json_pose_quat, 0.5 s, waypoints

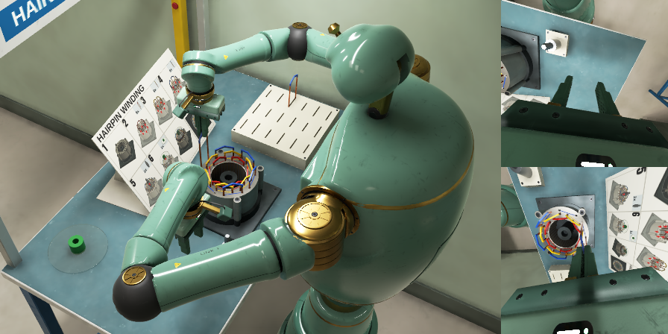R 472 -70 268, 0 0 -100, 98 18 0, 2. L 329 207 221, -1 0 -100, 0 100 0, 44. Base. Camera -148 823 1334, 31 -59 -74, -87 -49 2
{"right": {"position": [0.472, -0.070, 0.268], "rotation": [0.001, 0.641, 0.768, -0.002], "gripper": 0.002}, "left": {"position": [0.329, 0.207, 0.221], "rotation": [0.004, 0.000, -1.000, 0.001], "gripper": 0.044}, "base": [0.000, 0.000, 0.000]}

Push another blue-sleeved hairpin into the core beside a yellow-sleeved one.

{"right": {"position": [0.473, -0.069, 0.196], "rotation": [0.003, 0.641, 0.768, -0.003], "gripper": 0.000}, "left": {"rotation": [0.000, 0.000, -1.000, 0.000]}}
